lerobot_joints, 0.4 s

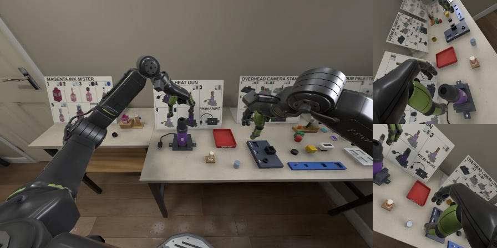R joints 87 42 -62 118 -114 95 -123, 468 -124 249, 1 0 -100, 98 21 1, 51, tips 15 14 124, 23 80 125, 6 81 125, -10 40 66, -21 39 59. L joints 73 36 -44 88 83 -89 -15, 537 146 228, -1 1 -100, -50 86 1, 70, tips 15 -5 124, 24 -89 125, 6 -89 125, -10 -40 67, -21 -39 60. Torso joints 352. Base. Camera 106 19 549, 73 18 -66, 23 -97 0
{"right_j1.pos": 86.6, "right_j2.pos": 41.7, "right_j3.pos": -62.3, "right_j4.pos": 118.0, "right_j5.pos": -113.8, "right_j6.pos": 95.2, "right_j7.pos": -122.8, "right_grip.pos": 53, "right_thumb_x.pos": 15.1, "right_thumb_y.pos": 14.5, "right_thumb_z.pos": 124.5, "right_index_x.pos": 23.4, "right_index_y.pos": 80.4, "right_index_z.pos": 125.4, "right_middle_x.pos": 6.3, "right_middle_y.pos": 81.0, "right_middle_z.pos": 125.4, "right_ring_x.pos": -10.1, "right_ring_y.pos": 40.5, "right_ring_z.pos": 65.8, "right_little_x.pos": -21.4, "right_little_y.pos": 38.8, "right_little_z.pos": 59.2, "left_j1.pos": 73.1, "left_j2.pos": 35.5, "left_j3.pos": -44.2, "left_j4.pos": 88.2, "left_j5.pos": 82.9, "left_j6.pos": -88.9, "left_j7.pos": -15.0, "left_grip.pos": 73, "left_thumb_x.pos": 15.1, "left_thumb_y.pos": -4.7, "left_thumb_z.pos": 124.4, "left_index_x.pos": 23.8, "left_index_y.pos": -89.4, "left_index_z.pos": 125.2, "left_middle_x.pos": 6.2, "left_middle_y.pos": -89.3, "left_middle_z.pos": 125.3, "left_ring_x.pos": -9.7, "left_ring_y.pos": -40.2, "left_ring_z.pos": 66.6, "left_little_x.pos": -21.3, "left_little_y.pos": -38.7, "left_little_z.pos": 59.8, "t1.pos": 352.4, "forward.pos": 0.0, "left.pos": 0.0, "turn_left.pos": 0.0}

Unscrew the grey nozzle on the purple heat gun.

{"right_j1.pos": 86.5, "right_j2.pos": 41.8, "right_j3.pos": -62.2, "right_j4.pos": 118.0, "right_j5.pos": -113.7, "right_j6.pos": 95.0, "right_j7.pos": -123.2, "right_grip.pos": 58, "right_thumb_x.pos": 15.1, "right_thumb_y.pos": 11.4, "right_thumb_z.pos": 124.4, "right_index_x.pos": 23.4, "right_index_y.pos": 82.5, "right_index_z.pos": 125.4, "right_middle_x.pos": 6.2, "right_middle_y.pos": 82.0, "right_middle_z.pos": 125.4, "right_ring_x.pos": -10.1, "right_ring_y.pos": 40.5, "right_ring_z.pos": 66.8, "right_little_x.pos": -21.1, "right_little_y.pos": 38.7, "right_little_z.pos": 59.0, "left_j1.pos": 69.3, "left_j2.pos": 31.4, "left_j3.pos": -45.0, "left_j4.pos": 77.4, "left_j5.pos": 90.6, "left_j6.pos": -91.7, "left_j7.pos": -44.5, "left_grip.pos": 73, "left_thumb_x.pos": 15.1, "left_thumb_y.pos": -4.9, "left_thumb_z.pos": 124.4, "left_index_x.pos": 23.8, "left_index_y.pos": -89.8, "left_index_z.pos": 125.2, "left_middle_x.pos": 5.8, "left_middle_y.pos": -88.9, "left_middle_z.pos": 125.3, "left_ring_x.pos": -9.7, "left_ring_y.pos": -40.2, "left_ring_z.pos": 65.7, "left_little_x.pos": -21.2, "left_little_y.pos": -38.8, "left_little_z.pos": 60.1, "t1.pos": 352.4, "forward.pos": 0.1, "left.pos": 0.0, "turn_left.pos": 0.0}
